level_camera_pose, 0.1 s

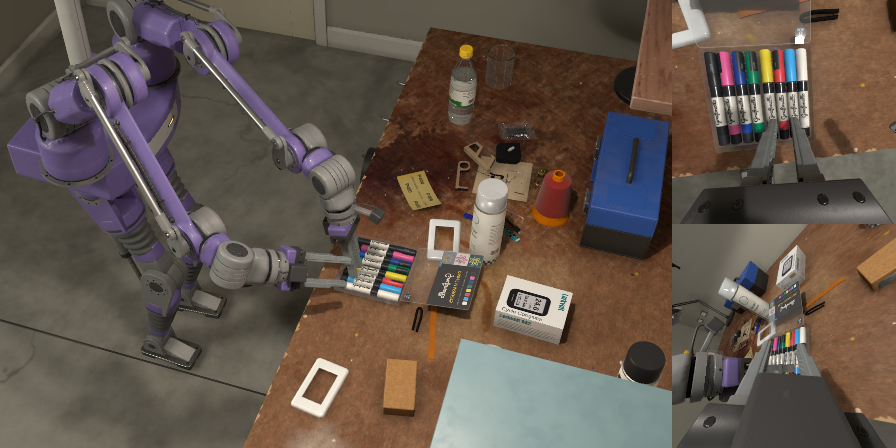R -33 1335 1089, 85 45 27, -21 77 -61, 37. L -8 1423 1173, 17 97 -17, -32 -11 -94, 19. Camera 1456, -2 74 67, 100 3 0
R492834522585545527479577439037 L498856543517597483468489406019

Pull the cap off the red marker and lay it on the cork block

R492834522585545528479577439037 L498857544516597483468489406019
